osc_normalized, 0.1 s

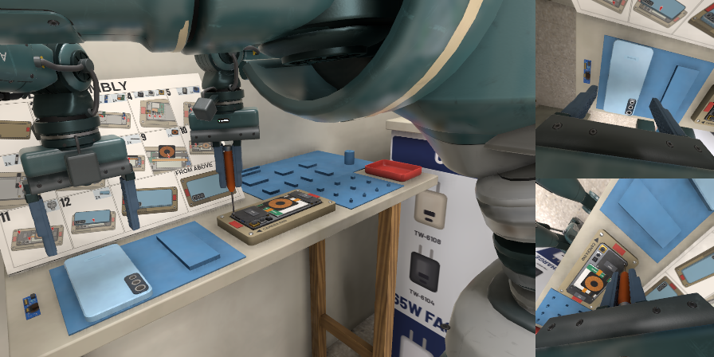R 386 113 85, 0 1 -100, 58 82 1, 15. L 362 341 74, 0 0 -100, 1 -100 0, 92. Base. Camera -116 395 271, 77 -56 -31, -60 -80 -6

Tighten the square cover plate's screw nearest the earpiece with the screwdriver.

[0.003, 0.001, 0.003, 0.001, 0.006, -0.073, 1.00, 0.000, 0.000, 0.000, 0.000, 0.000, 0.000, -0.66, 0.000, 0.000, 0.000]
